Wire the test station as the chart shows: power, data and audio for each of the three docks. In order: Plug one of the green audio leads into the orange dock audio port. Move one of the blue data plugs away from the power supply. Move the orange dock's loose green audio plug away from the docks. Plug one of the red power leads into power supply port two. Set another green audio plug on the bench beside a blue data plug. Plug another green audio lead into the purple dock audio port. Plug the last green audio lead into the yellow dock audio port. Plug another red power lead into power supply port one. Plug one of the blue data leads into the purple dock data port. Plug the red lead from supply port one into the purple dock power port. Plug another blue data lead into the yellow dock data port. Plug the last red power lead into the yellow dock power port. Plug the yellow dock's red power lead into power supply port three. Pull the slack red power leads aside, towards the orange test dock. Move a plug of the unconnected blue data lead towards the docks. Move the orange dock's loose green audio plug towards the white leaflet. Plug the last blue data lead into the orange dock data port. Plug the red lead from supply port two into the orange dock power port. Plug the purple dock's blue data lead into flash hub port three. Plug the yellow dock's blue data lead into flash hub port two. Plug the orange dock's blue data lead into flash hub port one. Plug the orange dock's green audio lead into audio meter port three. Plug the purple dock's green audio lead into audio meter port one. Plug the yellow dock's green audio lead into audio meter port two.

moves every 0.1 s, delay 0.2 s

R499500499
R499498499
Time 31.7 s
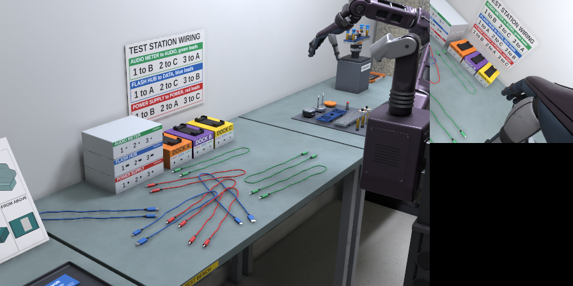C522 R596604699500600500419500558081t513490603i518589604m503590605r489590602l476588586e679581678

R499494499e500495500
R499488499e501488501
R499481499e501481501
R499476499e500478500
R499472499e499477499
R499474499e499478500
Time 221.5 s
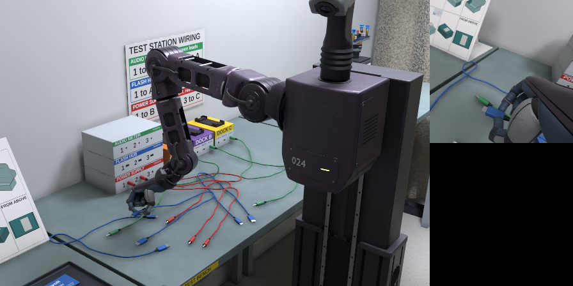C522 R451688580474589463418500557003t514527590i516548592m506537555r492535549l482535544e473587596

R507498510501515500500
R508498512501518500500
R508498512500519499500
R508498513500519499500
R508498513501519499500
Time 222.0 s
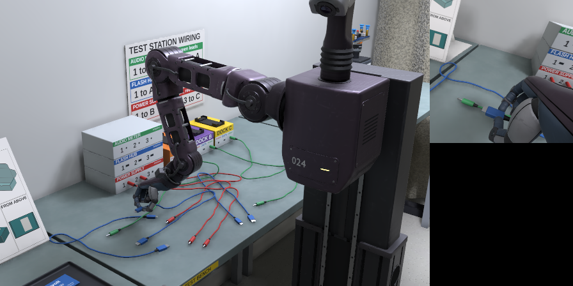C522 R454688585466589470434500575003t514527590i516548592m506537555r492535549l482535544e473587596

R508498513501520499500
R508497513500520499500
R508497513500519499500
R508498513501519499500
R508498513501519499500
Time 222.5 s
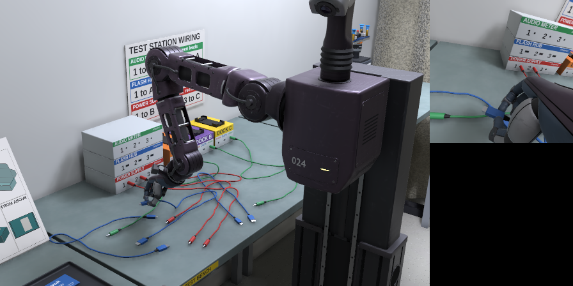C522 R458687593460590483463501593003t514527590i516548592m506537555r492535549l482535544e473586596

R507498512500519500500
R507498512500519500500
R507497513500519499500
R508497513500519499500t501504499
R508497513500519499500
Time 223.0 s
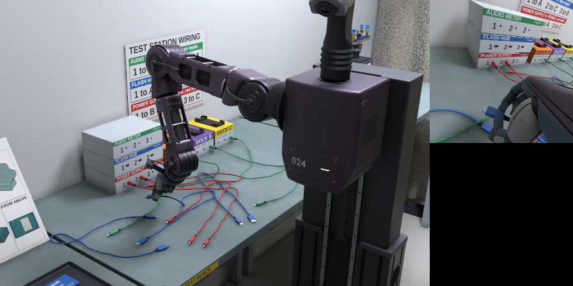C522 R461686601457590498497501600003t514527590i516548592m506537555r492535549l482535544e474585596

R507498513500520499500
R507498513500519499500e504495504
R507498512500519499500
R507497513500519499500
R507497513500519499500
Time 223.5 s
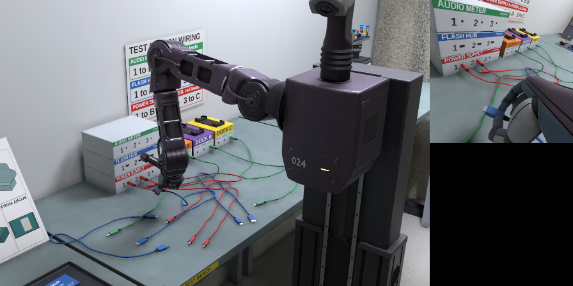C522 R465685608460591511531502595003t515527591i516548592m506537555r492535549l482535544e475583596

R507497513499519500500
R507498513499519500500
R506498512500517499500
R504498509500513499500
R503498505500508500500
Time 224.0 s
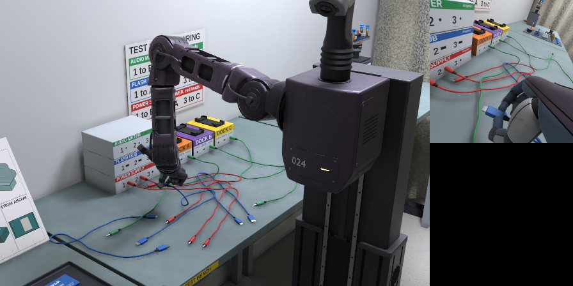C522 R469684616467592523561502579003t515527591i516548592m506537555r492535549l482535544e476580597

R502499502500504500500
hold
hold
hold
B497499499
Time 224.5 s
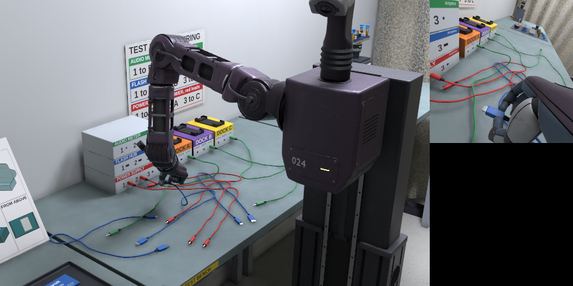C522 R470683618470592526569502572003t515527591i516548592m506537555r492535549l482535544e476579597

B490497496
B479493491
B468490486
B458487482
B450484479
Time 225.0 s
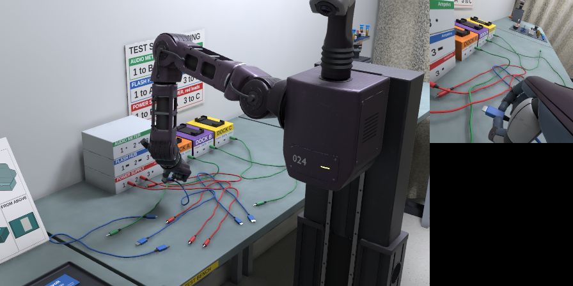C522 R473683625471592527570502571003t515527591i516548592m506537555r492535549l482535544e479579603

B444483477
B440482475
B439482474
B440482474
B442482476
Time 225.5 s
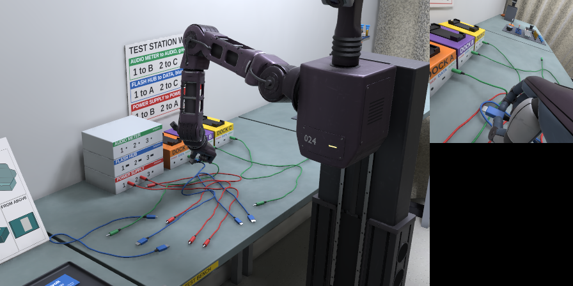C522 R494684662473592529576502565003t515527591i516548592m506537555r492535549l482535544e496579637

B448484478
B454486481
B463489484
B474492489
B486495494
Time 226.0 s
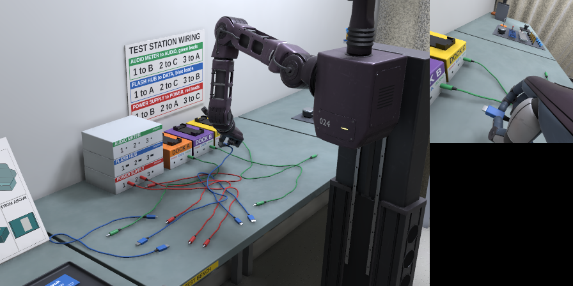C522 R518684696475592531581502559003t515527591i516548592m506537555r492535549l482535544e518579672

hold
hold
hold
hold
hold
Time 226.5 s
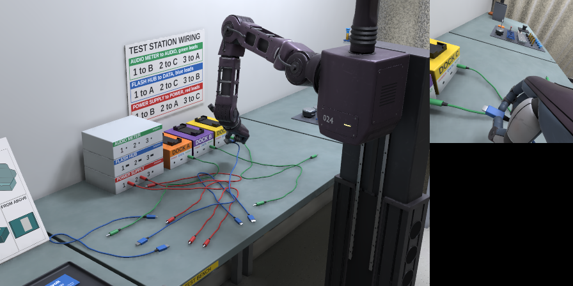C522 R521683702476592531582502557003t515527591i516548592m506537555r492535549l482535544e524579680

hold
hold
hold
R498500500500498500500
R495501502500497500500
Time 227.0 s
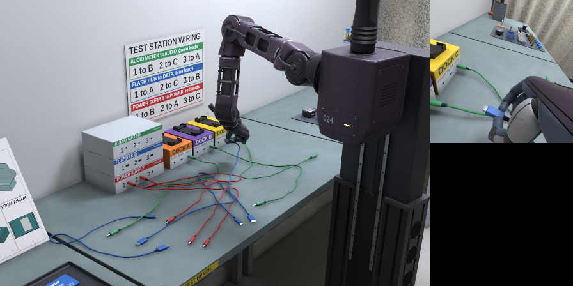C522 R522683702476592531582502557003t515527591i516548592m506537555r492535549l482535544e524579680

R491502505500494500500
R487503508500492500500
R484505510500491500500
R482508511500490500500
R482512511500491500500
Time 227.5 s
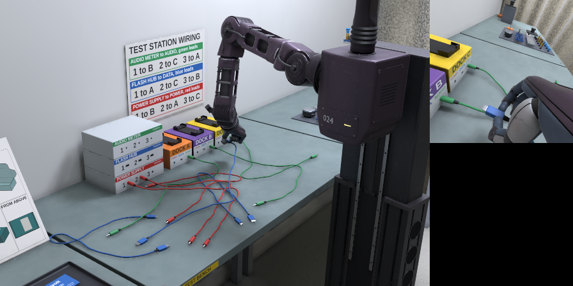C522 R517685705473592529576502565003t515527591i516548592m506537555r492535549l482535544e523580680

R483516511501494500500t501505498
R486518510501497500500i500495498m500500499r500500499
R488518508t501506497i501494497r500501499l500500499
R491516506t501507497i501493497m500500498r500501498
R493513505i501494497
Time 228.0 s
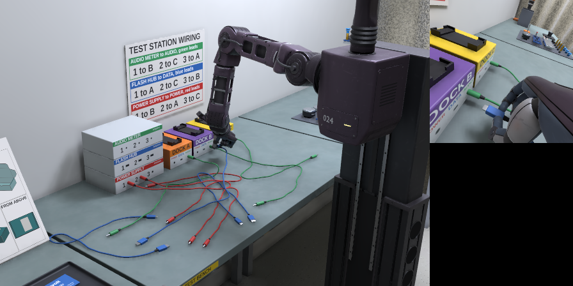C522 R509693711471592526569502572003t516527591i515548592m506537554r492535549l482535544e521587680

R495509503t500504498i500496498
R497505502i501496498m500500501r500500501
hold
Rl501500501
hold
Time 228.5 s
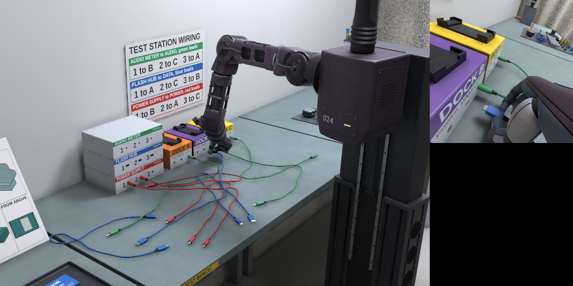C522 R506698713470592526569502572003t516527590i515548592m506537553r492536548l482535543e520594679

hold
R499500499501498500500
R499500500502496500500
R498501501503494499500
R497501502504493499500
R497501502504493499500
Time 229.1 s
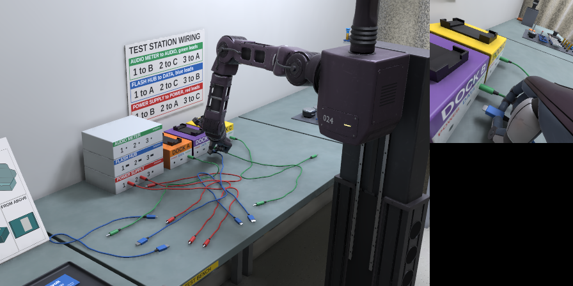C522 R505698714470592526567501574003t516527590i516548592m506538554r492536548l482535544e520595679

R498500501504495500500
hold
R500500499501499500500
hold
hold
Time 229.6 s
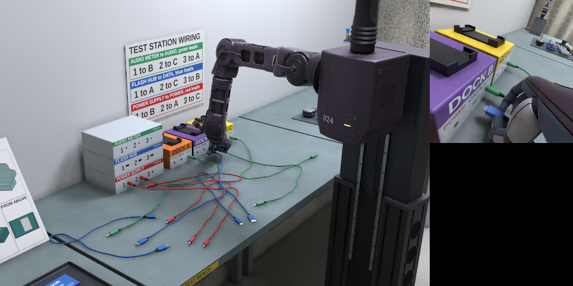C522 R504699715468590529560495580003t516527590i516548592m506538554r492536548l482535544e520597679

R501499499
hold
R500499500
R498499501500501500500
R497499502500501501500
R495499504500501501500
R494499505500501501500
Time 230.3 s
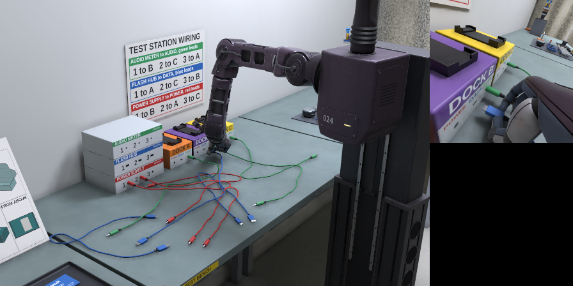C522 R504699715468590529560495580003t516527590i516548592m506538554r492536548l482535544e520597679

R494499504
R495499503
R497499502
R497500501500500500500i501495497r500499500
R498500501t501505498i501494497
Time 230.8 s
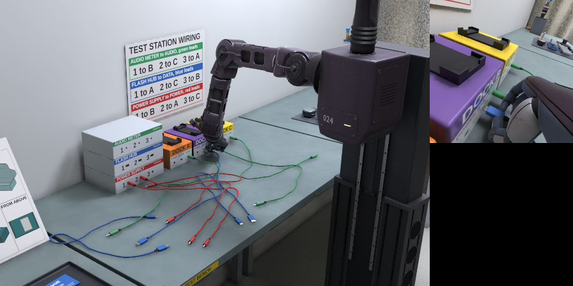C522 R501699718468590529561496579003t515527590i516548592m506538554r492536548l482535544e519598679

Rt501506498m500500499r500500499l500500499
Rt501507497i501493496
Rt501508497i501492496
Rt502509496i502491495
R498499500500501500500t502516492i503486490
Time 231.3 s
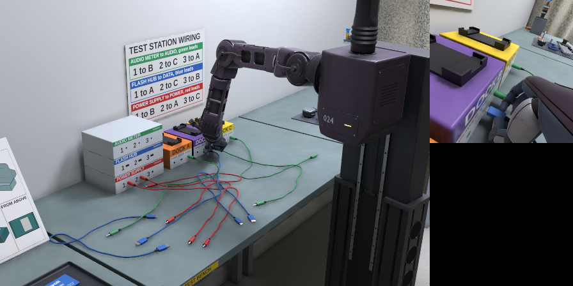C522 R501699718468590529561496579003t514527590i515548592m506538553r492536548l482535543e519598679

R497499500500502500500t504523486i505479484
R495499501499503501500t504524485i504479482
R494499502499503501500i505478482
R492499502499504501500
R491499502499505501500
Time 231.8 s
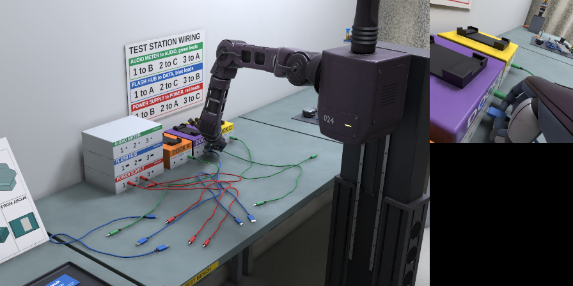C522 R500698718468590529563497577002t513528590i515548592m506538553r492536548l482535543e519598679

R491499503500504501500
R491499503500503501500
hold
hold
R495499501500500500500
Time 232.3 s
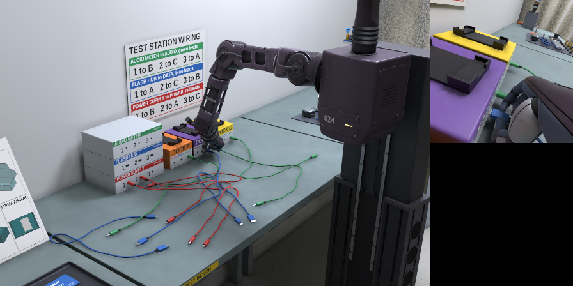C522 R499698719470590530568499573002t512528590i515548592m506538553r492536548l482535543e519599678

hold
hold
R495499502498500502500
R494498502497500504500
R493498503
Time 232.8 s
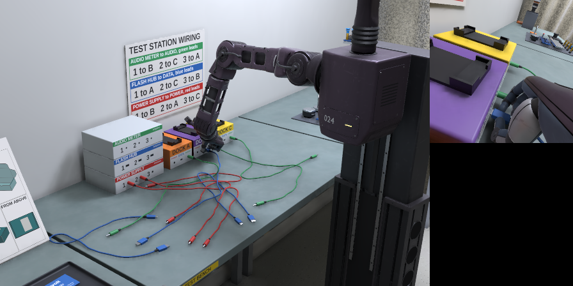C522 R498698719470590530569499572002t512528590i515548592m506538553r492536548l482535543e519599678

R494499502500500500500t507524484i506477481r500500499
R495499502503500497500
R495499502506499495500
R495499502505499496500
R495499502
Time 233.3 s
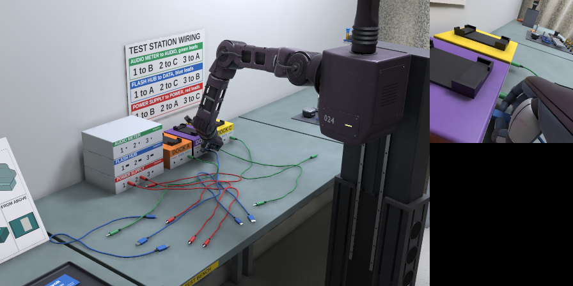C522 R498698720470590530569499572002t512528590i515548593m506538553r492536547l482535543e519599678

R495499502500500501500
R494498502498500503500
R494498502498500503500
hold
Rt509523484
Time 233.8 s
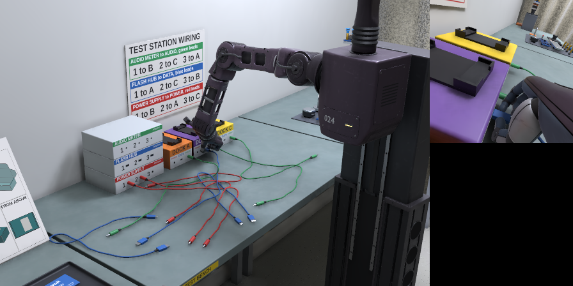C522 R498698720470590531569498572002t512528590i515548593m506538553r492536547l482535543e519600678

hold
hold
R496499502t508520488i505480485
R497499501t507517490i504483487
R500499499t507515492i503485489
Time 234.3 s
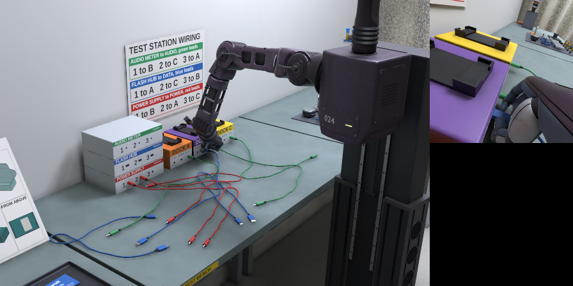C522 R498698720470590531569499572002t513528591i515548593m506538553r492536547l482535543e519599678

R503499498t507513493i503486490
R504499498t506512494i502487491
R504499498t505511495i502488492
Rt503511496i501489493
Rt503510496
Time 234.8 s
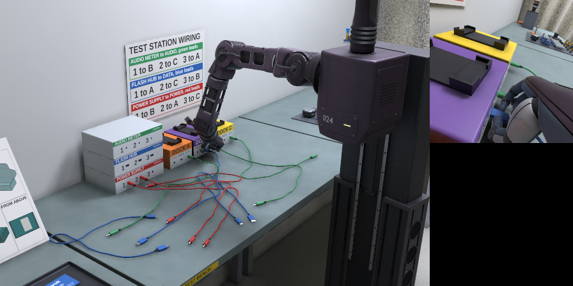C522 R498699719469590531569499573002t516527591i517547592m506538553r492536547l482535543e519599678

Ri501491494
Rt500507497i499493496
Rt500508496i500493495
Rt500507497i501494497
Rt501503499i501498499
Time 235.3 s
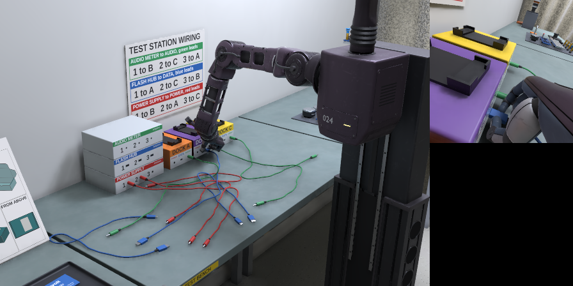C522 R499698719469590531569499572003t517526591i515547592m506537553r492536547l482535543e519598679

Rt501499500i500501500
Rt501497500i500503500
R501499498t501496500i500505500
Rt500497500
Ri500504500
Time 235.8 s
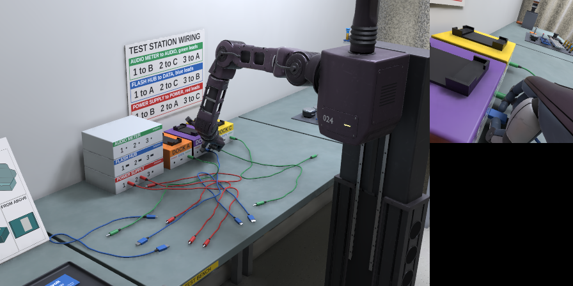C522 R499698719469590531569499572007t517524592i516549592m506537553r492536547l482535543e519598679

Rt499502500i499503500m500499503r500498502l500499502
hold
Ri499502500r500500501
Ri499502500m500500501r500500501l500500501
hold
Ri500502500r500500501
hold
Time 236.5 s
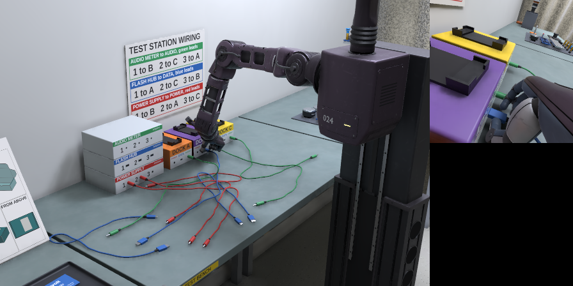C522 R499698719469590531569499572008t517524592i515553591m506537556r492534549l482534545e519598679

hold
R502496499i500502501
R503491498
R507483494m500500501r500500501l501500501
R511477491t499500499i500499500m500500503r500500502l500500501
R514472488t498501499m500500504l500500502
R515472487m500500504r500500502l500500502
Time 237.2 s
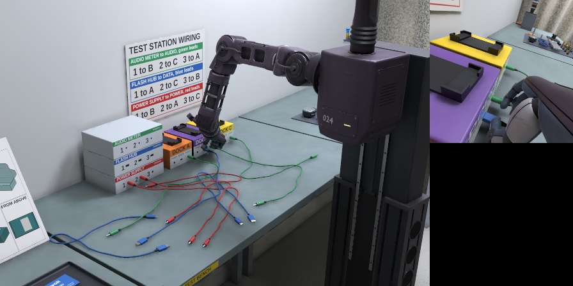C522 R501694718469590531569499572009t517524592i515555592m506537557r492535550l482534546e520594679

R513478489m500500503
R509485492r500500502l500500501
R504493495l500500501
R501497498m500500501r500500502l500500501e504500503
Rr500499502l501499502e502502502
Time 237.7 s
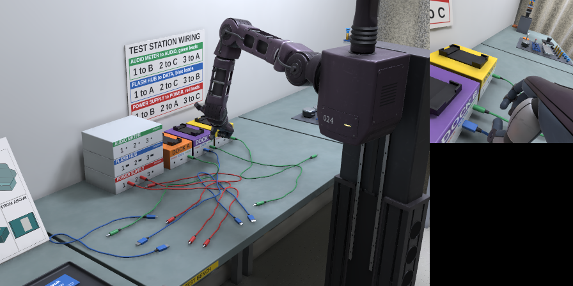C522 R507683713469590531569499572008t515525591i515554592m506536562r492534553l482534548e522581679

hold
hold
hold
B501501503
B503504512
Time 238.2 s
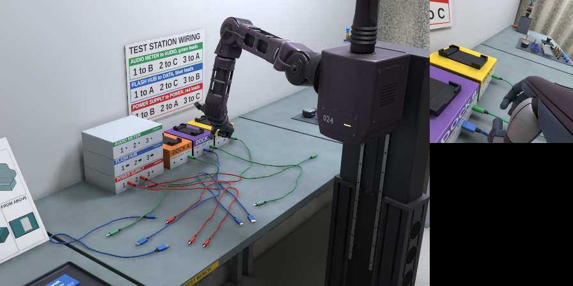C522 R507683713469590531569499572008t515525591i515554592m506536562r492533555l482533550e523581680

B506508525
B509512538
B511515549
B513518558
B515521566
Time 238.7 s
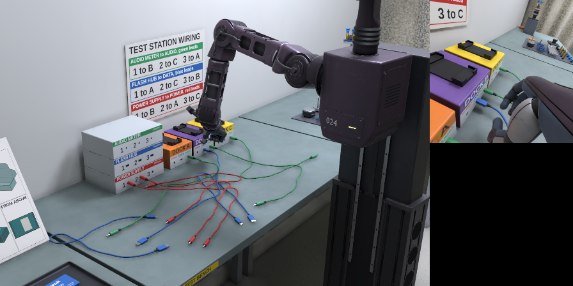C522 R497683699467590528562499578008t515525591i515554592m506536562r492533555l482533550e517581670

B516523571
B516525575
B516525576
B516524574
B516522569
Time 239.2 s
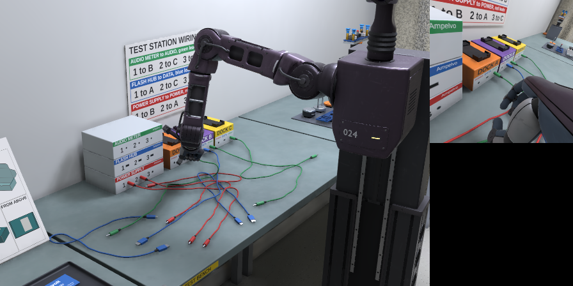C522 R477683652461590518540499592008t515525591i515554592m506536562r492533555l482533550e504581631

B514520564
B512517554
B510514545
B508510532
B505506521
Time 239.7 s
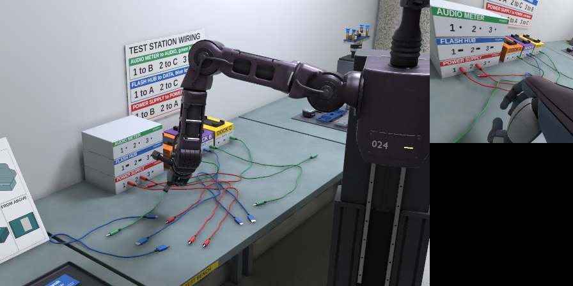C522 R470683606458590509517498599008t515525591i515554592m506536562r492533555l482533550e501581590

hold
hold
hold
hold
hold
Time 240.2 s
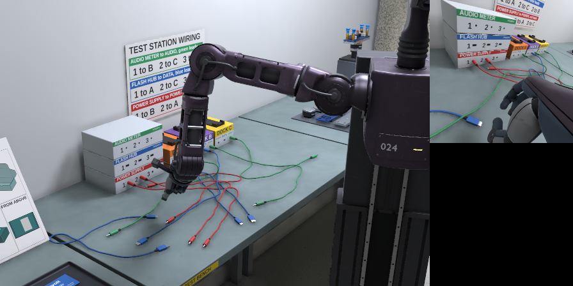C522 R469683596457590506512499599008t515525591i515554592m506536562r492533555l482533550e502581579

hold
hold
hold
R502500500500498500500
R503500500500496500500
R504500501500492500500
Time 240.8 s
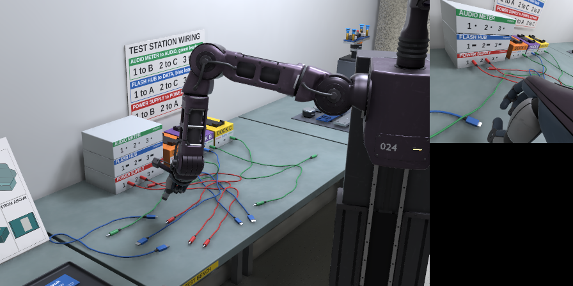C522 R469683597457590506512499599008t515525591i515554592m506536562r492533555l482533550e502581580

R504500502500488500500
R505500503500485501500
R506500504500482501500
R507501504499481501500
R507501504499480500500
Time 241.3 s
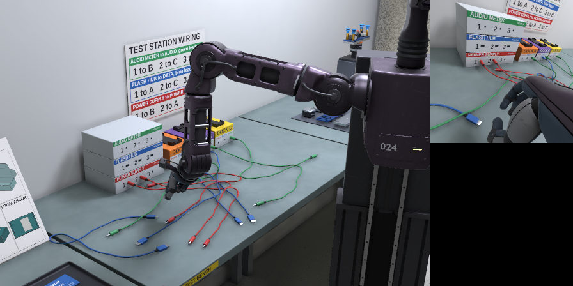C522 R471683597457590500499499600008t515525591i515554592m506536562r492533555l482533550e502580580

R507501503500480500500
R507501503500480500500
R506501503500480501500
R506501504499480501500
R506501503499480500500
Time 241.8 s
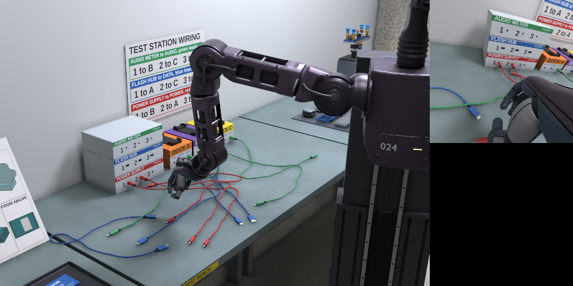C522 R474684599459590484461499592008t515525591i515554592m506536562r492533555l482533550e502580581

R506501503500480500500
R506502503500481500500
R505504503499482500500
R504509502499484500500
R504514502500487500500
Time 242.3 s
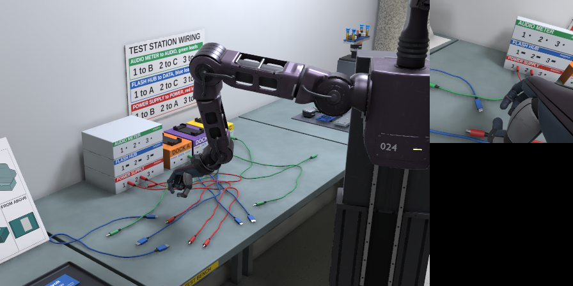C522 R477685601467589470432500573008t515525591i515554592m506536562r492533555l482533550e502584581

R503518501500492501500
R502518500500496501500
R502515499
R501510499
R500505499
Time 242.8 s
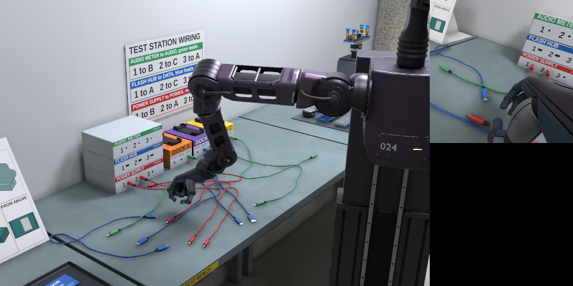C522 R478692602473589463419500559008t515525591i515554592m506536562r492533555l482533550e501595581

hold
hold
hold
R499502497
R496505495500499500500
R493510493
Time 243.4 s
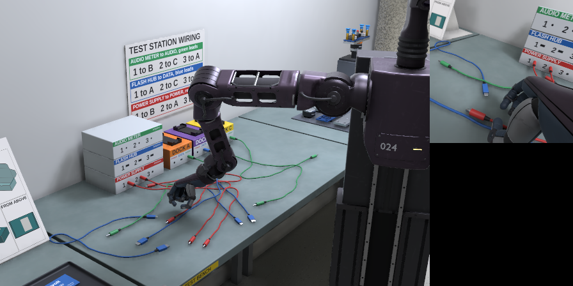C522 R478695602473589463419500558008t515525591i515554592m506536562r492533555l482533550e501598580

R492513492
R495514493
R498512496
R500509498
R500506499
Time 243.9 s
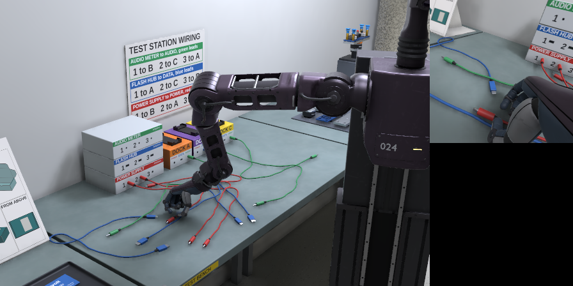C522 R475700599474589462418500558008t515525591i515554592m506536562r492533555l482533550e501602580

hold
hold
Rt499499501
R500502499501499500500t498499501
hold
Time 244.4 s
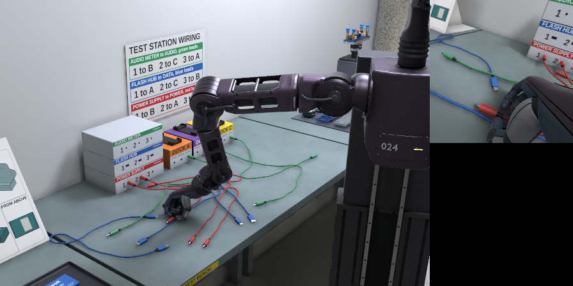C522 R475703599474589463418500558008t516525590i515554592m506536562r492533555l482533550e501604580

Rt498500502
R500501499t499504501i500495500
hold
R500501499t499499501i500495500
R500500499i501495500
